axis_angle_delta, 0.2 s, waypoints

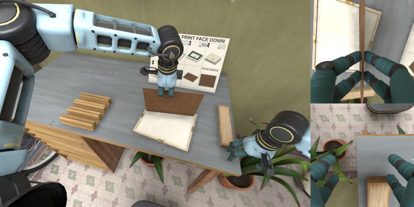R 387 -262 915, 0 0 -100, 0 100 0, 80, tips 19 -48 131, 19 48 131, -19 48 131, -19 -48 131. L 518 70 1061, 23 0 -97, 97 10 23, 0, tips 19 7 130, 19 -7 130, -19 -6 131, -19 7 130. Base. Head 14 49. Camera 130 19 1433, 64 16 -75, 25 -97 0

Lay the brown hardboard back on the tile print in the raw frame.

right position: 0.0 0.0 0.0; rotation: -0.42 -0.91 -0.05 0.1; gripper: 8.0; thumb: 0.0 0.0 0.0; index: 0.0 0.0 0.0; middle: 0.0 0.0 0.0; ring: 0.0 0.0 0.0
left position: 0.6 -0.1 -0.4; rotation: 0.02 0.03 -1.00 2.0; thumb: 0.0 -1.2 -0.7; index: 0.0 2.0 -1.1; middle: 0.0 2.1 -1.2; ring: 0.0 -2.0 -1.1
base: 0.0 0.0 0.0
